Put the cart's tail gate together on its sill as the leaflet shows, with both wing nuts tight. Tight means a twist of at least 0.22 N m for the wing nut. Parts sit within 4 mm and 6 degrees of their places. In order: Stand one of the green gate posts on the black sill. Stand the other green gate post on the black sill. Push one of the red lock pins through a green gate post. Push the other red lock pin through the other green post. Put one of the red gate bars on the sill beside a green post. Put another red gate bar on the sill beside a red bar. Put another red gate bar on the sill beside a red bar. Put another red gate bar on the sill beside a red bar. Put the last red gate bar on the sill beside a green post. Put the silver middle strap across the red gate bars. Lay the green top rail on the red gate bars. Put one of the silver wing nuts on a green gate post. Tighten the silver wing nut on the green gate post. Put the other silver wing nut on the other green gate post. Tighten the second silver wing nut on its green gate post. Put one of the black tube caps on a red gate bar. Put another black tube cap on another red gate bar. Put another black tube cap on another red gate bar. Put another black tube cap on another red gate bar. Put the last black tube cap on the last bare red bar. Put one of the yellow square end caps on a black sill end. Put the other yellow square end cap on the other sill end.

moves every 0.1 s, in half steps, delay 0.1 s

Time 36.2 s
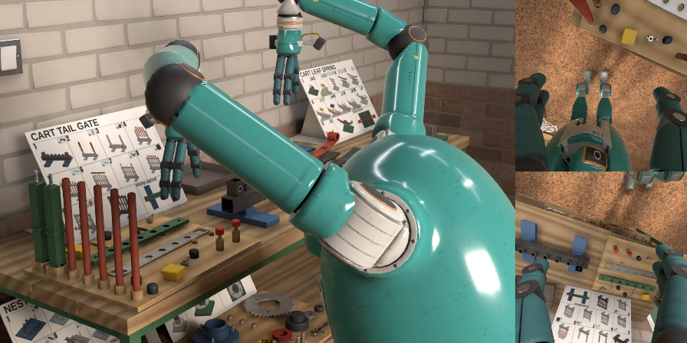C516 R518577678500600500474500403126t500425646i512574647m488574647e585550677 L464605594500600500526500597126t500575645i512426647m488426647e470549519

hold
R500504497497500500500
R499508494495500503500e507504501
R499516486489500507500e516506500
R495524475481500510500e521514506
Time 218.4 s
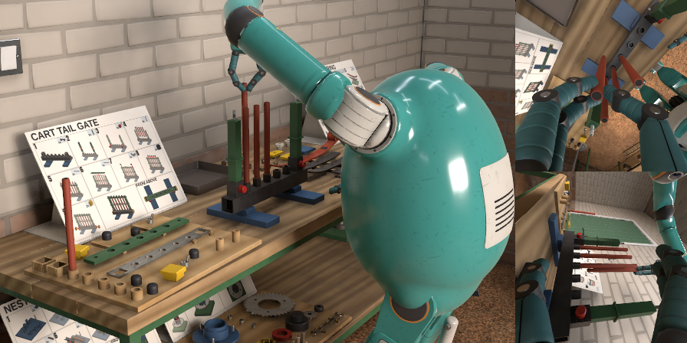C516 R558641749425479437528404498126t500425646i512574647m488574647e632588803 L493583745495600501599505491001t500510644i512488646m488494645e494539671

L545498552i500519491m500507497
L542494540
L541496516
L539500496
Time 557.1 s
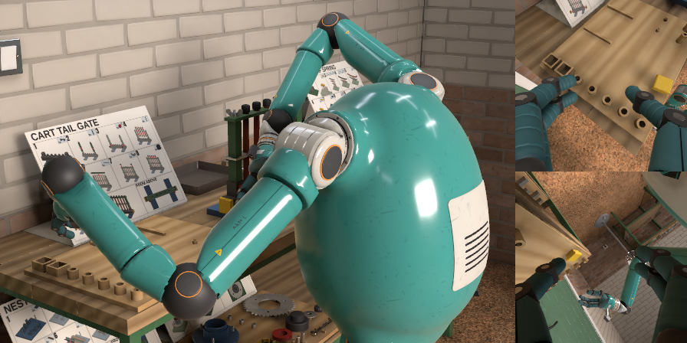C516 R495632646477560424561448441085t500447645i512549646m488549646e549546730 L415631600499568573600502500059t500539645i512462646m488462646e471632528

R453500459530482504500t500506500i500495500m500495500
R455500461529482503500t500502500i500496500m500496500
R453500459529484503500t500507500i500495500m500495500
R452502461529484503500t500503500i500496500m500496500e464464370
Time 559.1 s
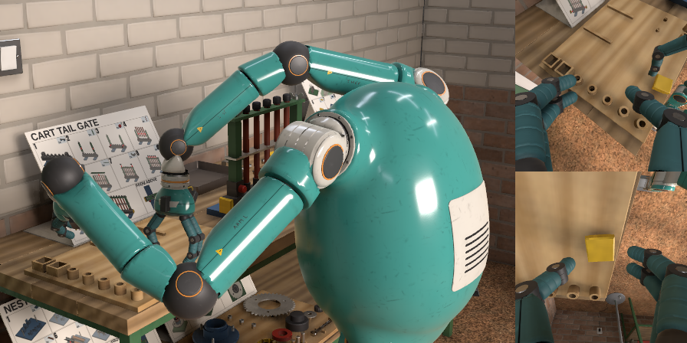C516 R454653616495599488591500459064t500459645i512540646m488540646e517555644 L415632600499568573600501500059t500539645i512462646m488462646e472632528

hold
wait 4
R502500501
hold
hold
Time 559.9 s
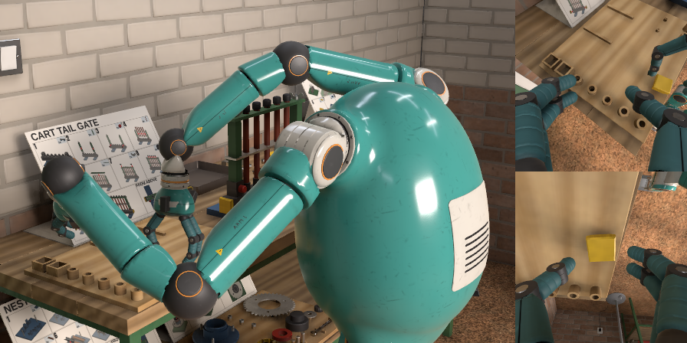C516 R454653616494599488591500459064t500459645i512540646m488540646e517555644 L415631600499568573600502500059t500539645i512462646m488462646e472632528

hold
R500502500t500501500i500499500m500499500e495500509
R500504500
R501506498t500503500i500498500m500498500
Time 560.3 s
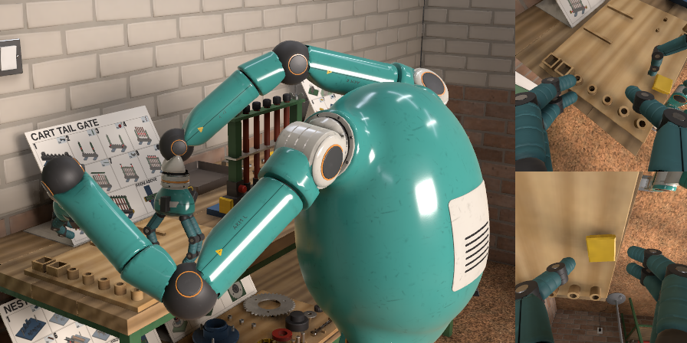C516 R454653616494599488591500459063t500459645i512539646m488539646e517555645 L415632600499568573600501500059t500539645i512462646m488462646e472632528

R500504500t500508500i500494500m500494500e497502510
R502510501t500503500i500498500m500498500
R500512500t500499500
R500512500t500498500
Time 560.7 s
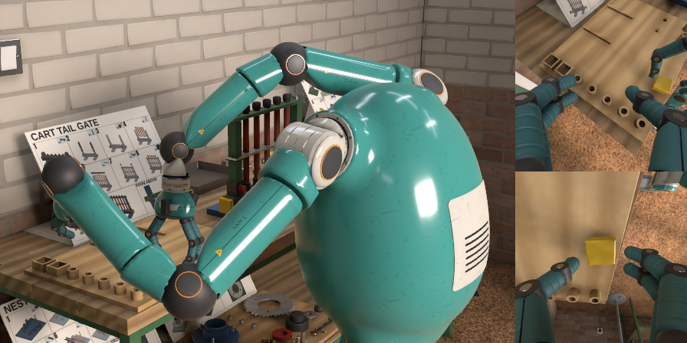C516 R454654617494599488591500459055t500464645i512536646m488536646e516556647 L415631600499568573600502500059t500539645i512462646m488462646e471632528

R500512500e494510511
R500510500
R502510501t500502500i500498500m500499500
R503512500t500506500i500496500m500496500
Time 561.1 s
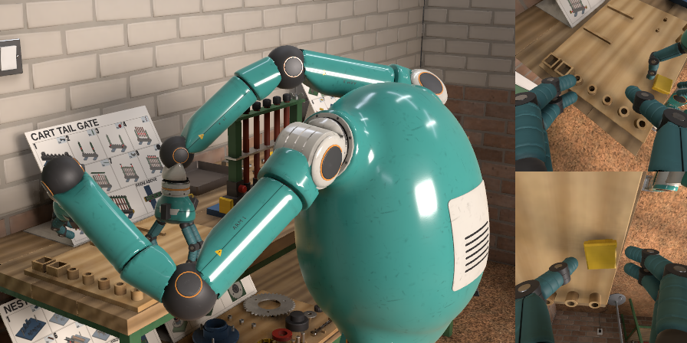C516 R454657617494599488591500459057t500462645i512537646m488537646e515558648 L415631600499568573600502500059t500539645i512462646m488462646e471632528

R501514498t500502500i500498500m500498500e495512509
R500512500498500499500t500499500i500500501m500499500
R499508502i500501500m500501500
R499508502e495506509
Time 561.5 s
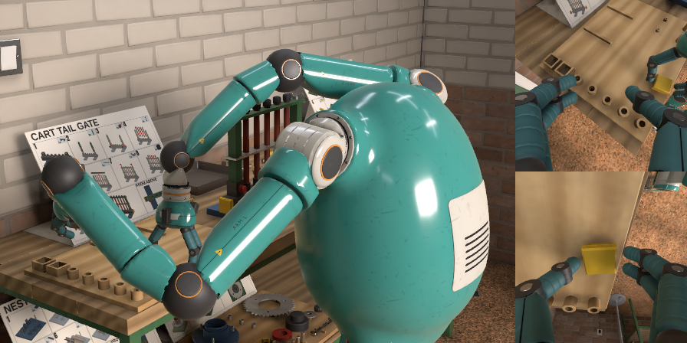C516 R454659617495599487591500459053t500465645i512535647m488535646e514560650 L415631600499568573600502500059t500539645i512462646m488462646e471632528

hold
R500502500
hold
hold
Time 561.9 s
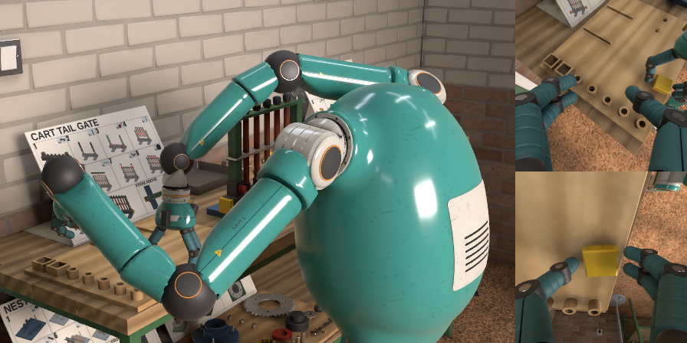C516 R454660617494599487591500459055t500464645i512535647m488535646e514561651 L415631600499568573600502500059t500539645i512462646m488462646e471632528

hold
Rt500503500i500497500m500497500
Rt500505500i500495500m500495500
hold
Rt500505500i500495500m500495500
Rt500505500i500495500m500495500
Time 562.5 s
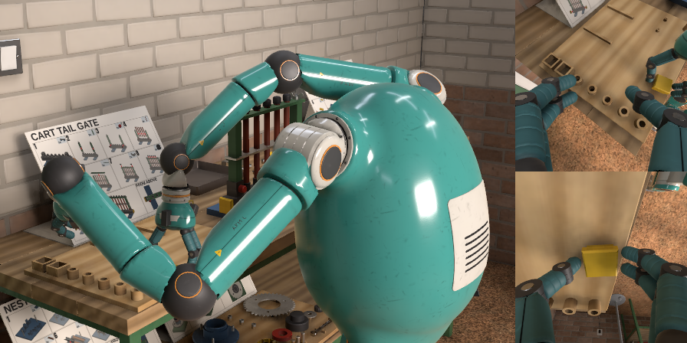C516 R454660617495599487591500459047t500467645i512532647m488532646e514561651 L415631600499568573600502500059t500539645i512462646m488462646e471632528

Rt500505500i500495500m500495500
Rt500505500i500495500m500495500
Rt500505500i500495500m500495500
Rt500503499i500498499m500498499
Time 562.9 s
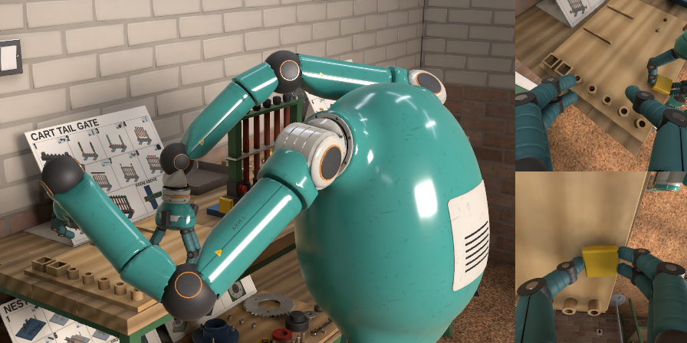C516 R454660617495599487591500459037t500472646i512526647m488526647e514561651 L415631600499568573600502500059t500539645i512462646m488462646e471632528

Rt500510497i500493498m500493498
Rt500518494i500487496m500488496
Rt500520493i500485496m500485496
Ri500484496m500485496
hold
